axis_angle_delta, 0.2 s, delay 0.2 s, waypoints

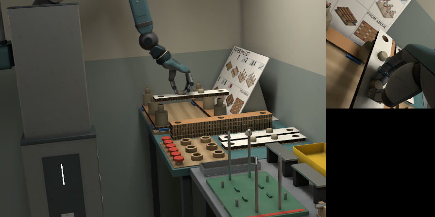R -24 -484 149, 0 0 -100, -21 -98 0, 17, tips 15 30 124, 21 62 125, 4 63 125. Base. Camera -1815 -104 563, 95 -16 -25, -18 -98 -6

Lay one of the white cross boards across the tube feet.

position: -0.1 -0.1 -0.1; rotation: -0.69 0.35 -0.64 0.2; gripper: 0.2; thumb: 0.0 1.2 -0.3; index: -0.1 -0.8 -0.2; middle: 0.0 -0.5 -0.2
base: 1.0 0.0 0.0
